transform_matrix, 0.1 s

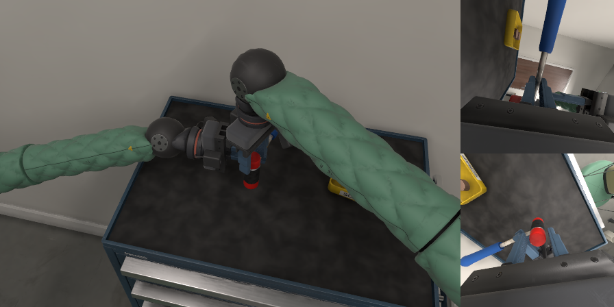R 682 -236 165, 1 0 -100, -96 29 -1, 42. L 728 -239 126, 14 -99 0, 1 0 100, 10. Camera 177 -386 817, 59 23 -77, 36 -93 0
right matrix: -0.288 -0.958 0.005 0.682 -0.958 0.288 -0.003 -0.236 0.001 -0.006 -1.000 0.165; gripper: 0.042
left matrix: 0.991 0.005 0.137 0.728 0.137 0.001 -0.991 -0.239 -0.005 1.000 0.000 0.126; gripper: 0.010

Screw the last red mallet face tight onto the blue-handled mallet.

right matrix: 0.170 -0.985 0.005 0.681 -0.986 -0.170 0.001 -0.236 0.000 -0.005 -1.000 0.164
left matrix: 0.991 -0.004 0.137 0.728 0.137 0.004 -0.991 -0.239 0.003 1.000 0.004 0.126; gripper: 0.000
